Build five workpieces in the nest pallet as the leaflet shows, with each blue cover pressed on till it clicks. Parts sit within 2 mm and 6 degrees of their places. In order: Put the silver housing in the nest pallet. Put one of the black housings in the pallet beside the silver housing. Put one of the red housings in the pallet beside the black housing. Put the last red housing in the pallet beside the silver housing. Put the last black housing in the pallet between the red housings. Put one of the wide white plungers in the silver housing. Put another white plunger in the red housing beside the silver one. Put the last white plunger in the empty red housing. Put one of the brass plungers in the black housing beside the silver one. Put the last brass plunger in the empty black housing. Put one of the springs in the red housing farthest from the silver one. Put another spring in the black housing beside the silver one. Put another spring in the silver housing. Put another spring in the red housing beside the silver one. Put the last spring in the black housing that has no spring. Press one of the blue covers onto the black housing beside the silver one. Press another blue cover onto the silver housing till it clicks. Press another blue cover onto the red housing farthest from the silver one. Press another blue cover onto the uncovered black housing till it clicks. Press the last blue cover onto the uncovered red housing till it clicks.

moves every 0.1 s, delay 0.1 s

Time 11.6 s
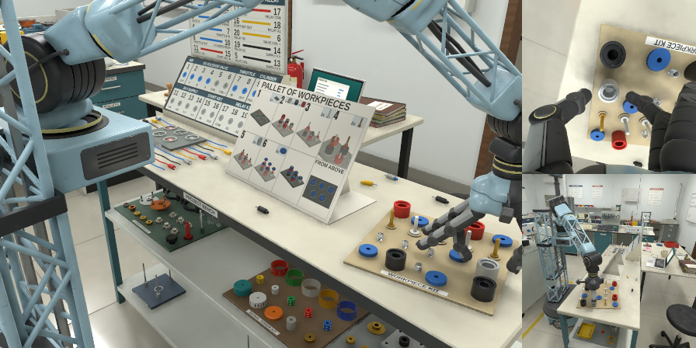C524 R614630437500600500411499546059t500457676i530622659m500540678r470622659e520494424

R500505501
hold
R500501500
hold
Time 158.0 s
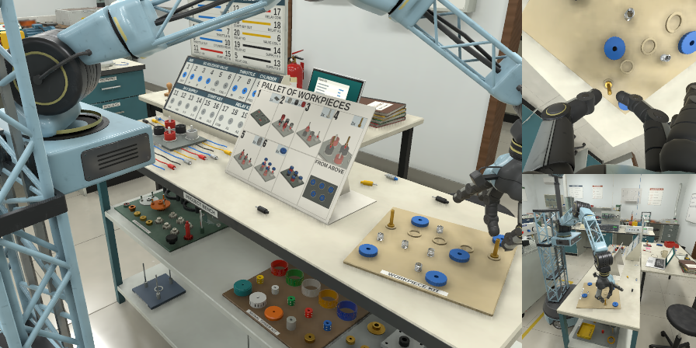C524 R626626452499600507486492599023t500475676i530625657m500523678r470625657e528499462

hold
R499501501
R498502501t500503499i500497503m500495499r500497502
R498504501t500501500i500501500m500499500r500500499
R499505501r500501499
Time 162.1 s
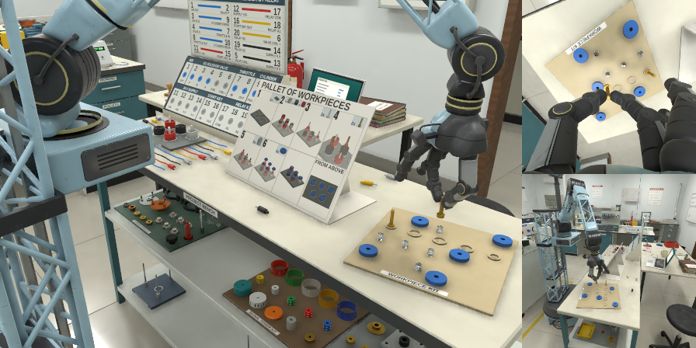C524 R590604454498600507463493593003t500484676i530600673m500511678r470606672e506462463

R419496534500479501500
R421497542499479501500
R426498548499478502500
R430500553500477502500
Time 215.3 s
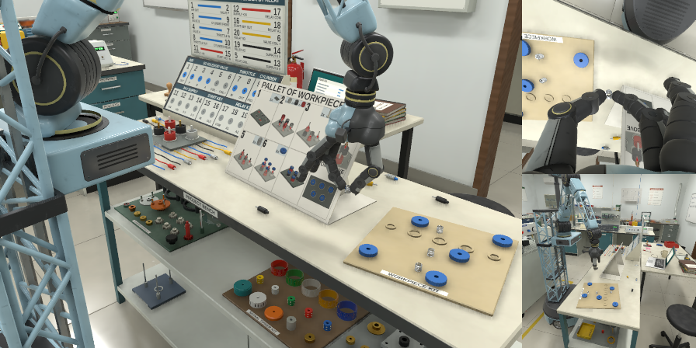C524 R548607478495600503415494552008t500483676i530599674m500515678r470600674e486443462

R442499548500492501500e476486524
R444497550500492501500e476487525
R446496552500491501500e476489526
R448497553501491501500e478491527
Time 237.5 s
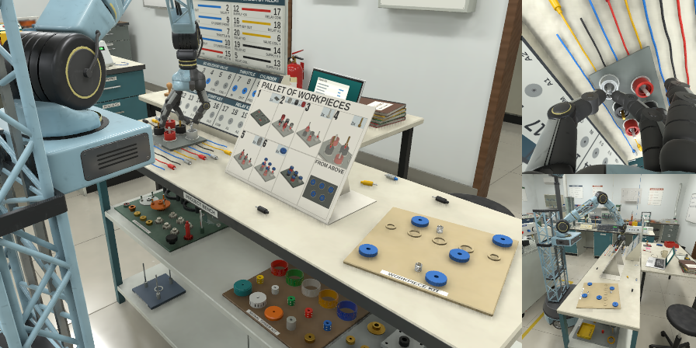C524 R442621640499600500402499480008t500483676i530601674m500514678r470600674e443471557

hold
R500500500
R500501501
R499502501
R499503500
R500504499
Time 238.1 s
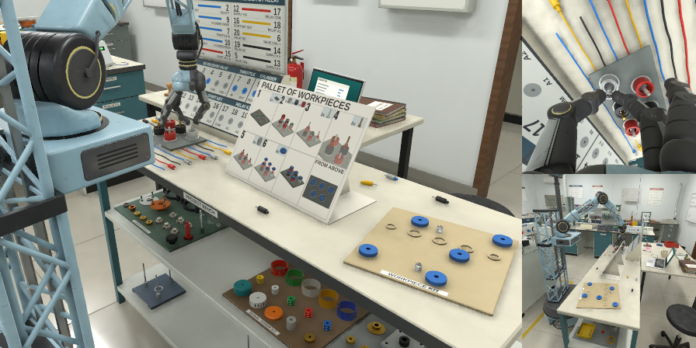C524 R441621640499600500402499480008t500483676i530601674m500514678r470600674e443471557

R500505499
R500504500
R500504500
R501503500
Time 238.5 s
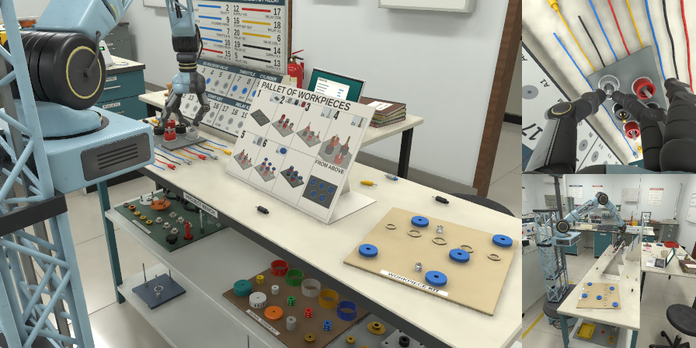C524 R441623640499600500402499480008t500483676i530601674m500514678r470600674e443472558

R501504500
R500504499
R500504499
R501503499
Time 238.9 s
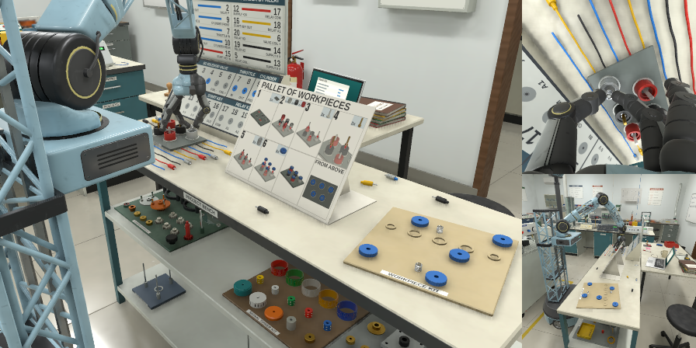C524 R442625640499600500402499480008t500483676i530601674m500514678r470600674e443473558

R501502500
hold
R500500500
hold
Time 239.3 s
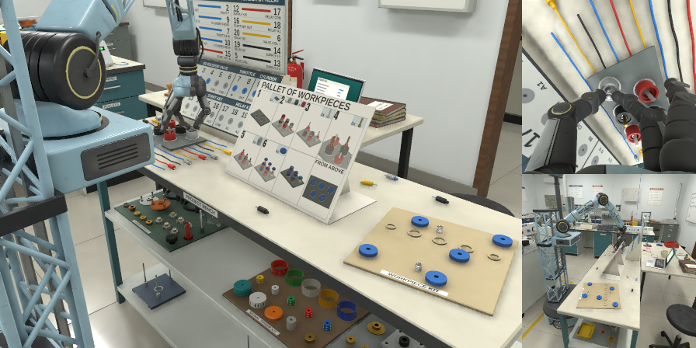C524 R442626640499600500402499480008t500483676i530601674m500514678r470600674e443474559

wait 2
Rt500506498m500493498
Rt500503499m500496499
Rt500501500m500499500
Rt500499500m500500499
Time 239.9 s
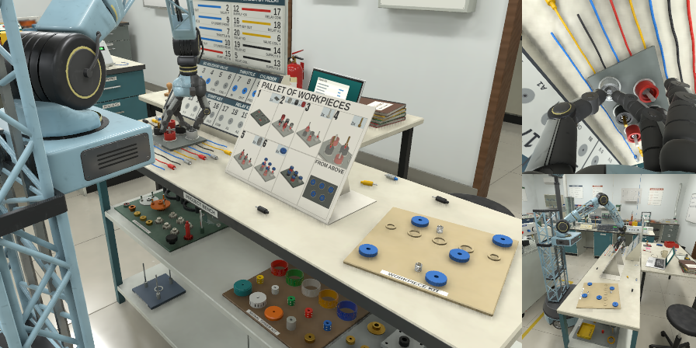C524 R442626640499600500402499480008t500483676i530601674m500515678r470600674e443474559

Rt500499500m500501500
Rt500498500
Rm500501500
Rt500495500m500505500
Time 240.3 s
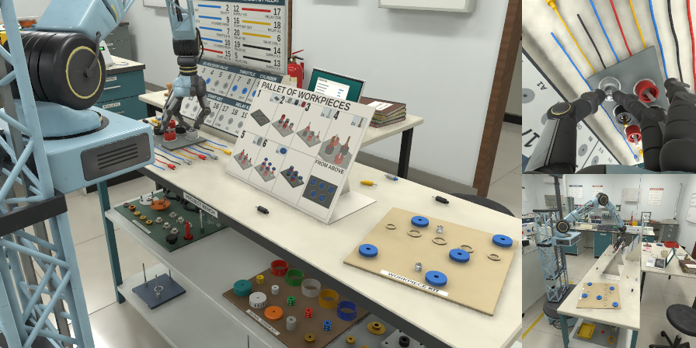C524 R442626640499600500402499480011t500481676i530601674m500516678r470600674e443474559

Ri500512493r500512493
Ri500516490r500516490
Ri500516489r500518488
Ri500512491r500514490
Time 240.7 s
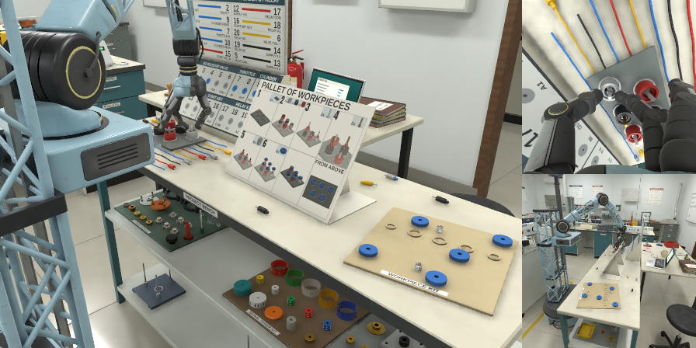C524 R442626640499600500402499480020t500477676i530609669m500521678r470609669e443474559

Ri500510492r500509493
Rr500506495
hold
Ri500502498r500503497
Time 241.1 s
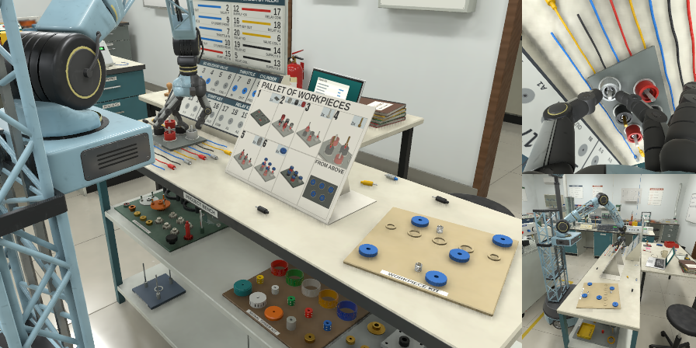C524 R442626640499600500402499480021t500476676i530623658m500521678r470622659e443474559

Ri500501499
hold
R500499500i500502498
R500497500
R500493500
R500487500
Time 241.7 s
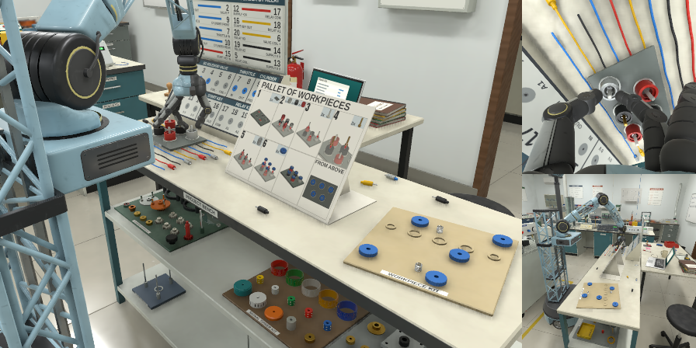C524 R442625640499600500402499480021t500476676i530623659m500521678r470622659e443474559

R501481499e495488493
R502476497e496484489
R503473489
R505474477
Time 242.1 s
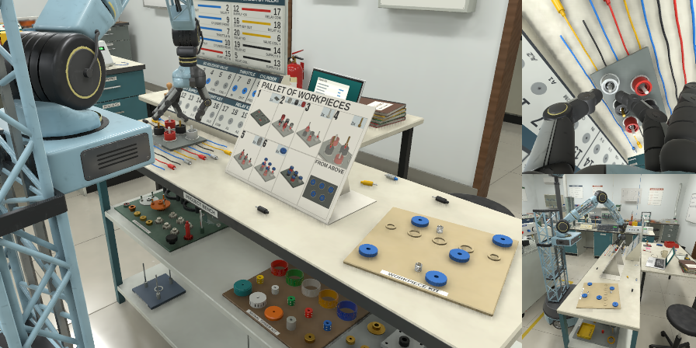C524 R442617639499600500402499480021t500476676i530623659m500521678r470622659e442469556

R507479465
R509488454
R512494446
R514496439
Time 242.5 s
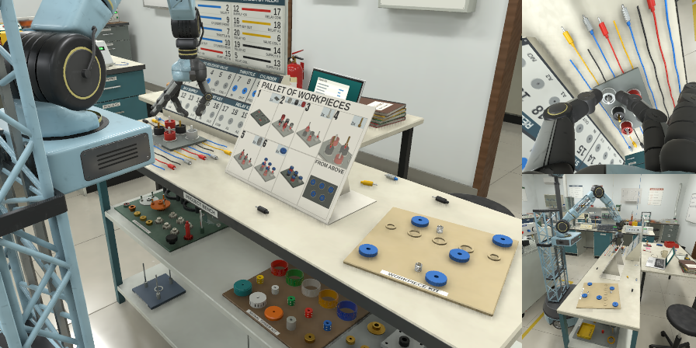C524 R445610623499600500402499480021t500476676i530623659m500521678r470622659e443458545

R515496434499501501500
R516496432
R518497431499501501500
R521498431e507478464
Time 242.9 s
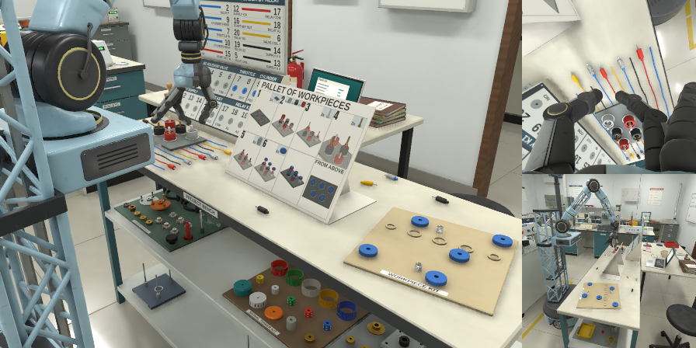C524 R452608596498600501402498481021t500476676i530623659m500521678r470622659e446446530

R526498432499501501500
R532497434
R537497436499501501500
R540498440
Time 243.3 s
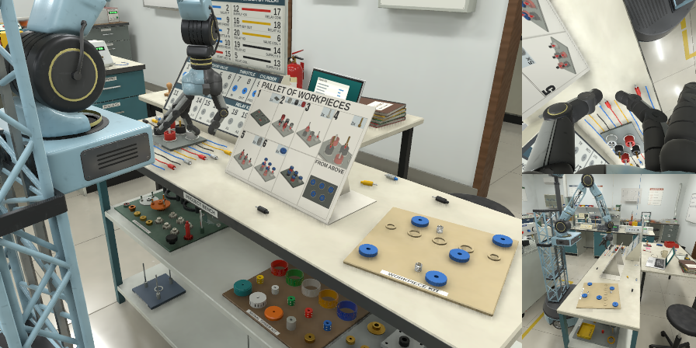C524 R463607568497600501402498482021t500476676i530623659m500521678r470622659e451438514

R541498445499501500500e514492469
R541499448499502500500e511494472
R540499449e514496472
R543500450499501500500e518498471
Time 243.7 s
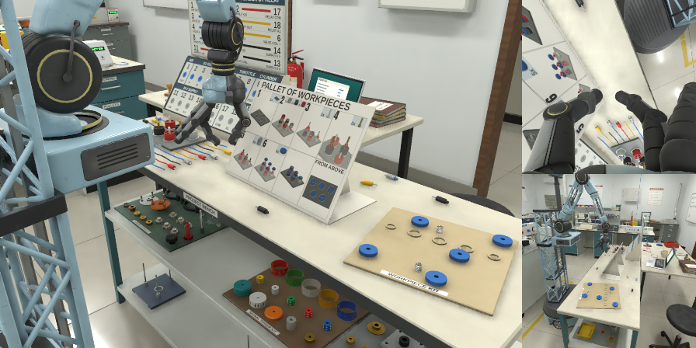C524 R480606545497600500401497484021t500476676i530623659m500521678r470622659e458434500

R545501451499501500500e520501472
R548501454e521503472
R550500455499501500500e520504472
R552500453499502500500e521505471
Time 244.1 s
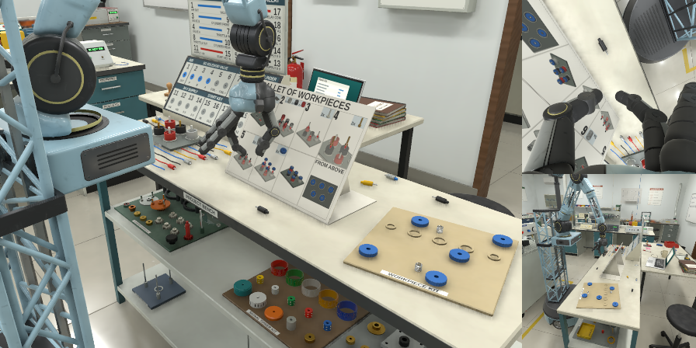C524 R499607525496600500401496484021t500476676i530623659m500521678r470622659e466434487

R553502450e522507471
R552503448500501500500e523508470
R552503448500501500500
R551502449
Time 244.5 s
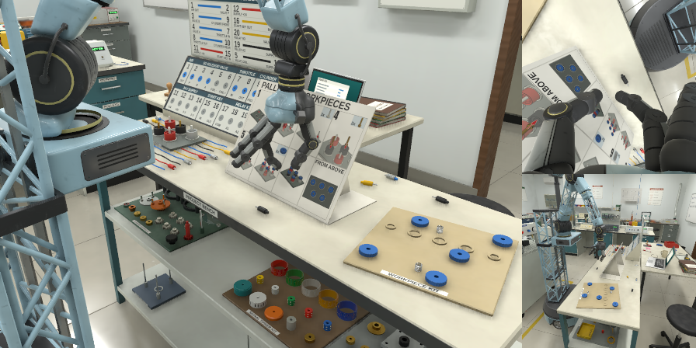C524 R521607504495600500401495486021t500476676i530623659m500521678r470622659e476437473

R550502451499502500500
R550501451
R551501450
R551502448500501499500
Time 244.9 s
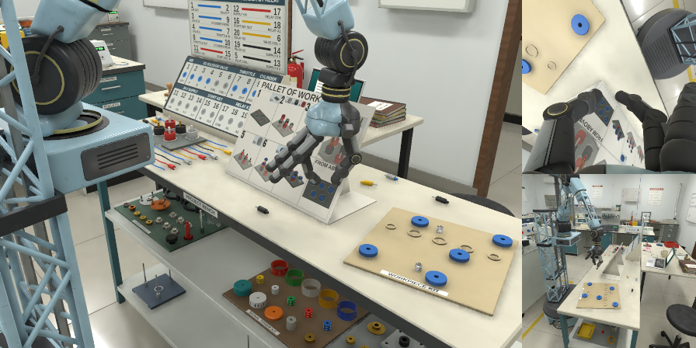C524 R543608483494600500401494488021t500476676i530623659m500521678r470622659e485442460

R552502447e520519473
R552503447499501500500e521521471
R550502451499501500500e520524463
R545503454e518526457
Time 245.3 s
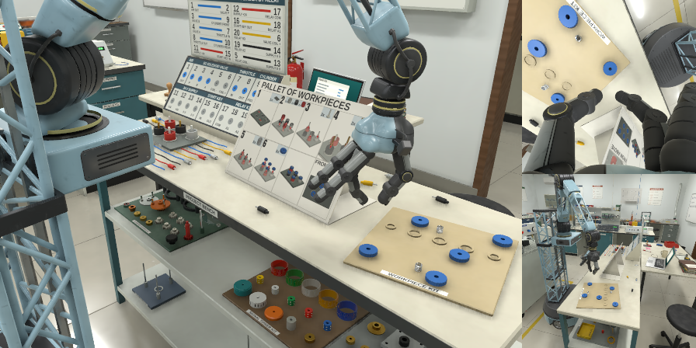C524 R564609461494600500401494489021t500476676i530623659m500521678r470622659e494450447

R540505457500501499500e515527458
R532513465e516529462
R522525476e516531466
R512532487e516532470
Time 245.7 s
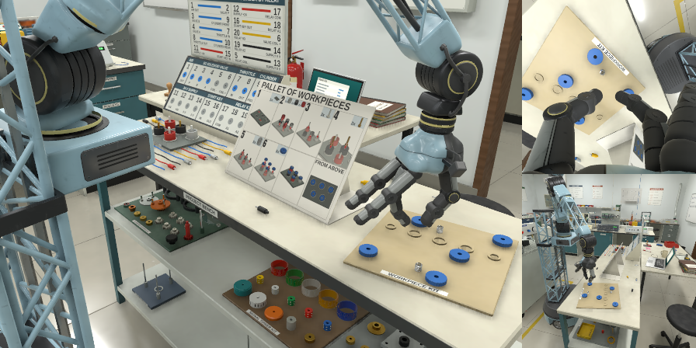C524 R580613444493600500401493490021t500476676i530623659m500521678r470622659e501462429

R504534496e513530473
R500529500e510526477
R498524500e507520484
R499516500500500500500
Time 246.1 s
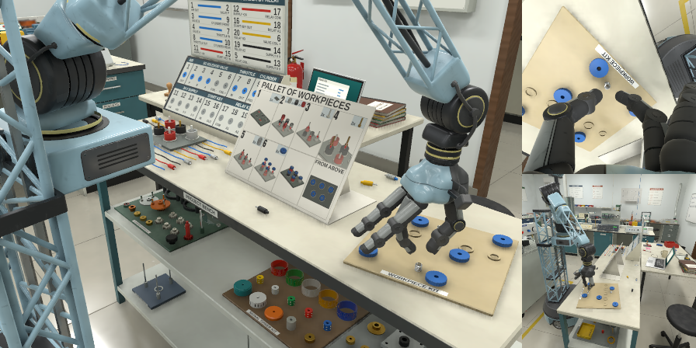C524 R582626442494600500401494490021t500476676i530623659m500521678r470622659e507475417

R500510500
R501505500
R500503500
hold
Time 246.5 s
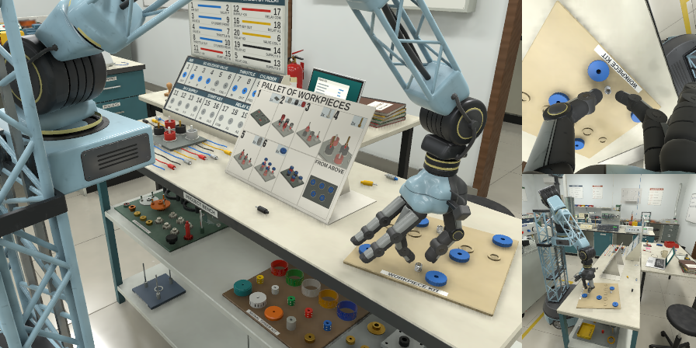C524 R582630441493600500401493490021t500476676i530623659m500521678r470622659e509479416

hold
hold
R500501500
R500502501
R500505501
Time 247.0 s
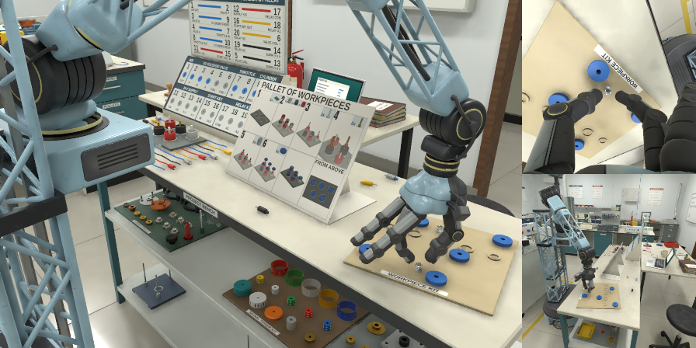C524 R582630442494600500401494490021t500476676i530623659m500521678r470622659e509479416

R501507500
R501508500
R500507501
R499505501
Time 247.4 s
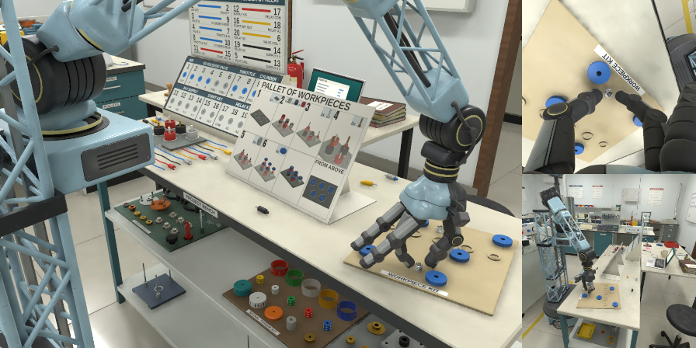C524 R582633442493600500401493490021t500476676i530623659m500521678r470622659e510481416

R499503500
R500502500
hold
hold
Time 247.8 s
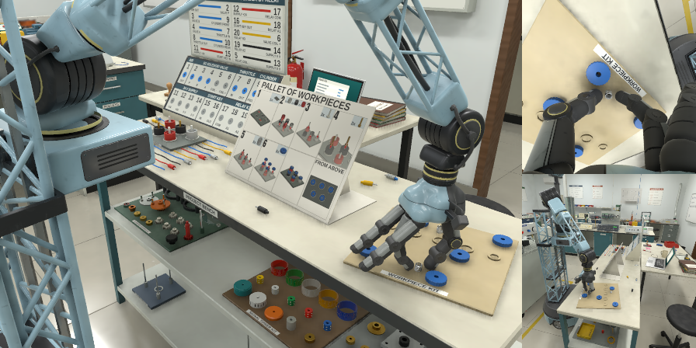C524 R582635442494600500401494490021t500477676i530623659m500521678r470622659e511482416

hold
Rt500504500i500502498m500496500r500502498
Rt500506500m500494500
hold
Rt500506500m500494500r500503497
Rt500506500m500494500
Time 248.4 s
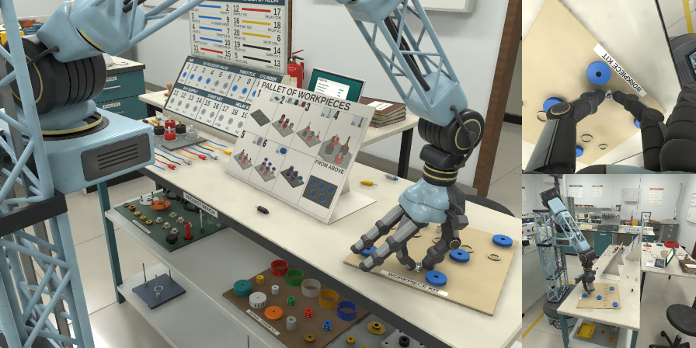C524 R582635442494600500401494490012t500481676i530622659m500517679r470621660e511482416

Rt500502499m500496498
Rt500505497i500499500m500492496r500501499
Ri500495504m500491495r500497503
Rt500507498i500493505m500490497r500494505
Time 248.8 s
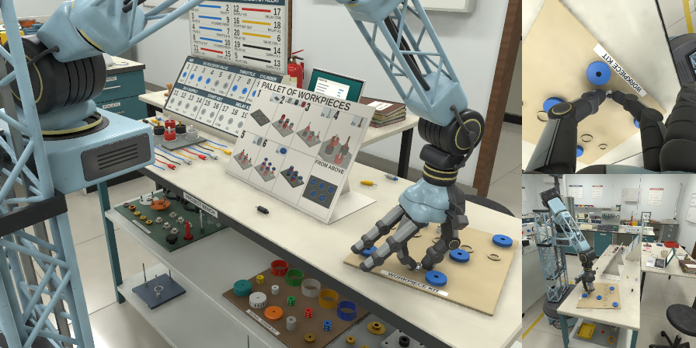C524 R582635442494600500401494490009t500482676i530620661m500515678r470620661e511482416

Ri500495504m500491497r500494505
Ri500498502r500494504
hold
Ri500500499r500497502
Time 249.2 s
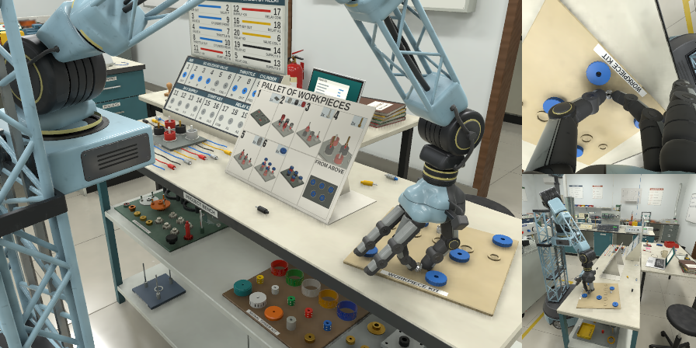C524 R582635442494600500401494490008t500483676i530611668m500515678r470613667e511482416

R500498500i500499500r500494504
R500495500i500497502r500493504
R500491500i500493504r500495503
R500486500r500497502
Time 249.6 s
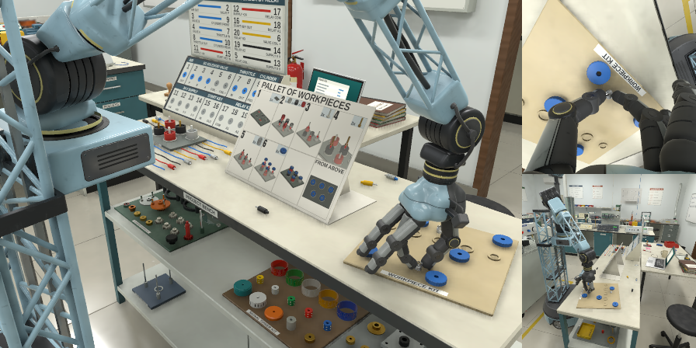C524 R582633442494600500401494490008t500483676i530610668m500515678r470606671e510481416

R500480501i500496502r500496502
R500474501i500496502r500497502
R498468502i500496502r500498501
R496462504r500498501
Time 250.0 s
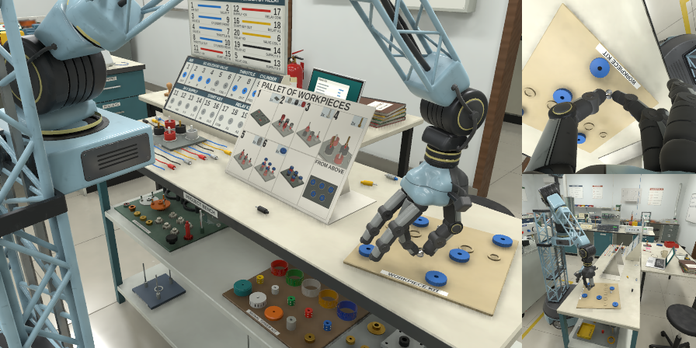C524 R582624442494600500401494490008t500483676i530603672m500515678r470603673e507476416

R488463512r500499500
R477469522
R466478533r500499500
R457486542
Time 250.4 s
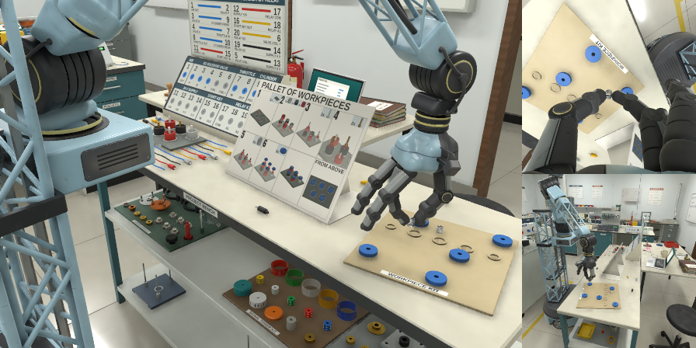C524 R575610449494600500401494490008t500483676i530600674m500515678r470601673e500465419

R451493548
R448496553
R448498555
R447499555
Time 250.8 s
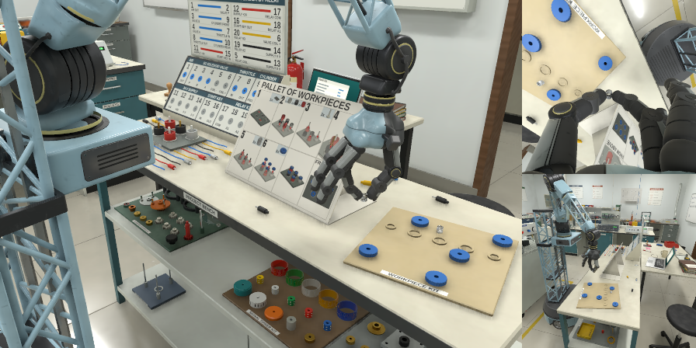C524 R555607469494600499401494490008t500483676i530600674m500515678r470600674e493453429

R447499555500499501500
R447497556
R449496557
R451497557
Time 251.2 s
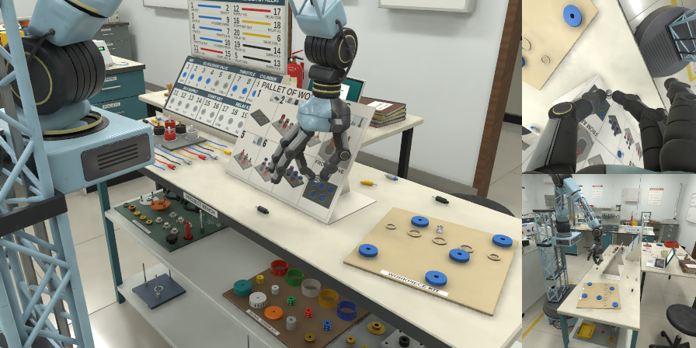C524 R533607492494600499401494489008t500483676i530600674m500515678r470600674e487445445

R452497557
R453498556
R453498555
R454499554501499501500
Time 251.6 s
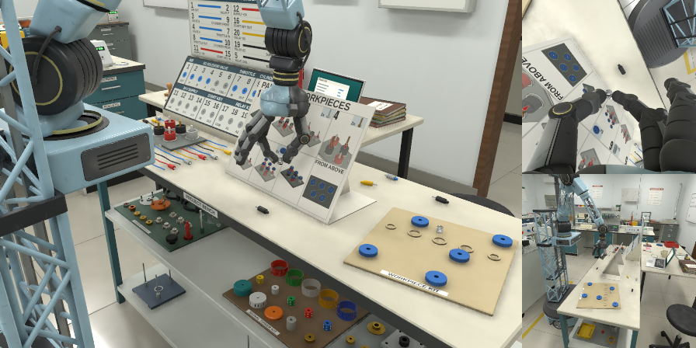C524 R513606516494600499401494489008t500483676i530600674m500515678r470600674e482440461

R453499553
R453501551
R452502551e495503535
R453502552500499500500e496505536
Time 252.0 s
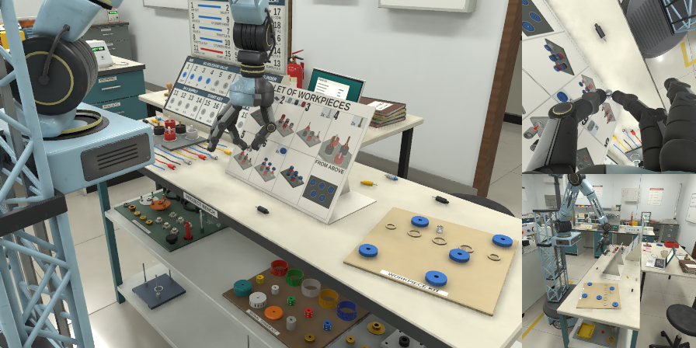C524 R493606538494600499401494489008t500483676i530600674m500515678r470600674e478439477

R455501553e494505539
R456502553e492507541
R458503554e491509541
R459502554e490510540
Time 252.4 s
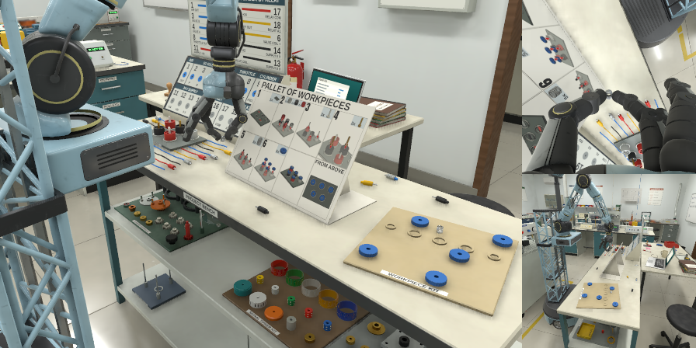C524 R476606558494600499401494488008t500483676i530600674m500515678r470600674e475441494

R459500556501499501500e489510540
R457500557e488512541
R457501559e486515542
R456502562e486519544
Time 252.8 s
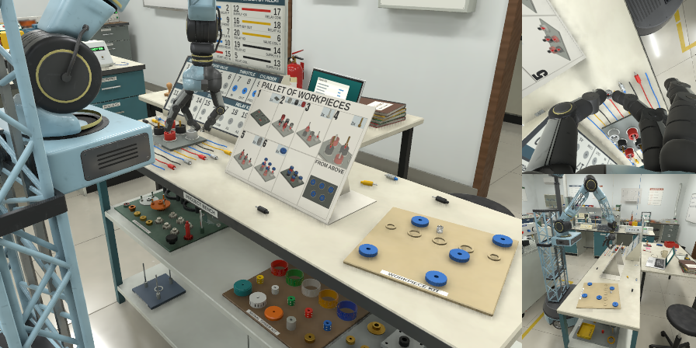C524 R459607581494600499401494487008t500483676i530600674m500515678r470600674e471446512

R457502564
R460502561
R463503557
R467503552
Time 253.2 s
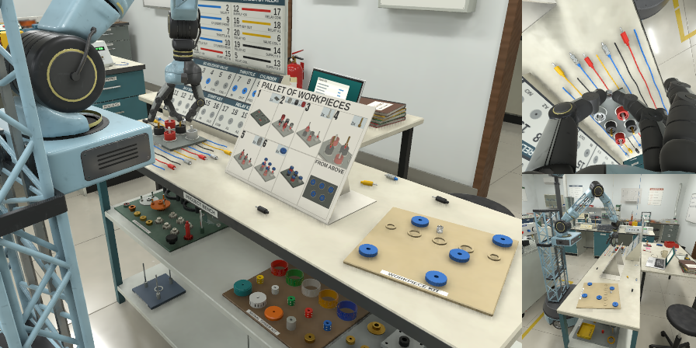C524 R439608610493600498401493487008t500483676i530600674m500515678r470600674e464455530

R471503548
R475503542
R478505536
R483511527
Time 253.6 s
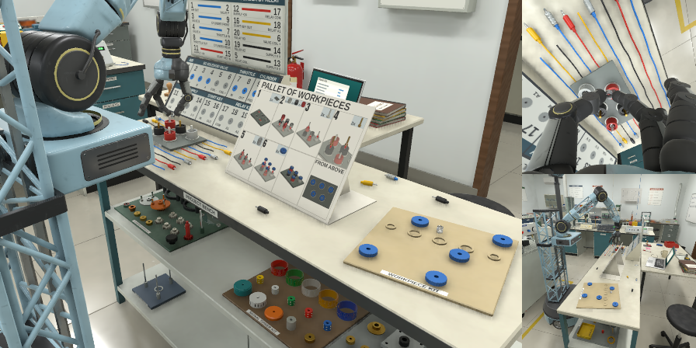C524 R427609629493600498401493487008t500483676i530600674m500515678r470600674e458464544

R488517519
R494518510
R497516504
R500511501
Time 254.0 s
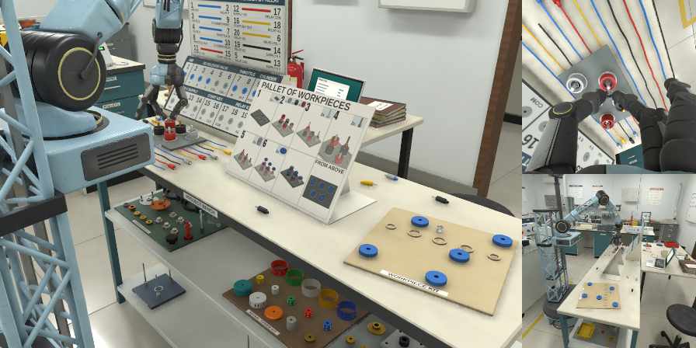C524 R423616636494600499401493487008t500483676i530600674m500515678r470600674e455472553

R500507500
hold
hold
hold
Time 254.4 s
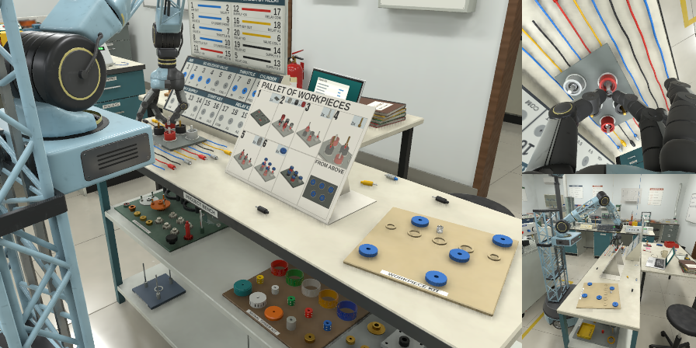C524 R422619636493600499401493487008t500483676i530600674m500515678r470600674e455474554

hold
R500500500
R500501500
R500502500
R500503500
R500503500
R500504500
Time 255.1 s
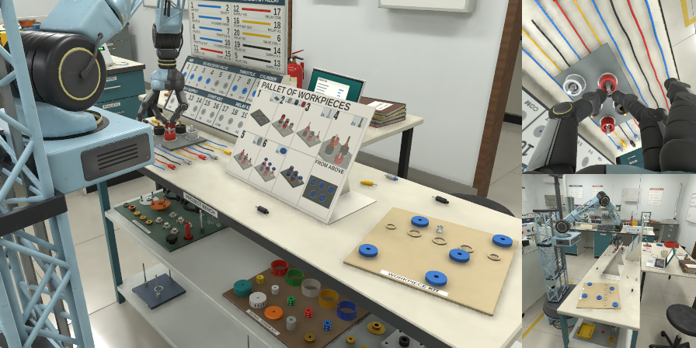C524 R423619637493600499401493487008t500483676i530600674m500515678r470600674e455474554

R500504500
R500505500
R500505500
R500505500
